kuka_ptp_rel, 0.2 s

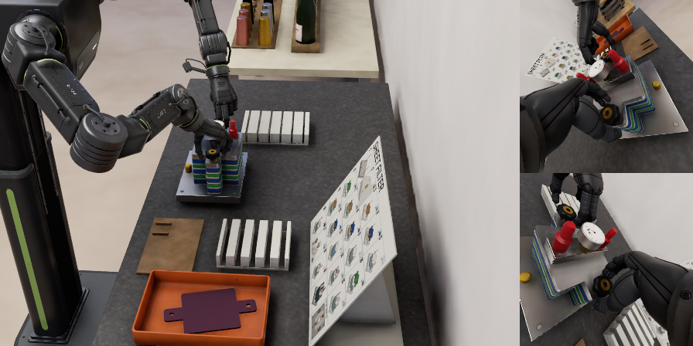R joints 64 49 -91 124 33 -59 57, 440 -87 952, 0 0 -100, 86 51 0, 46, tips 12 10 104, 20 69 105, 5 69 105, -8 34 54, -18 33 49. L joints 85 47 -113 114 72 -30 5, 439 78 953, 0 0 -100, -37 93 0, 49, tips 11 -7 104, 20 -69 105, 6 -69 105, -8 -34 55, -18 -33 50. Torso joints 820. Base. Camera 698 -1558 1882, -8 83 -56, 100 8 -1

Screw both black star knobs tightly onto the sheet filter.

R: PTP_REL {A1 -0.01, A2 0.04, A3 0.00, A4 0.06, A5 -0.03, A6 -0.01, A7 0.02}
R: GRIP(45.9)
R: SET_little({little_x 0.4, little_y 0.0, little_z 1.0})
L: PTP_REL {A1 0.00, A2 0.01, A3 0.01, A4 0.07, A5 -0.11, A6 -0.03, A7 0.11}
L: GRIP(46.5)
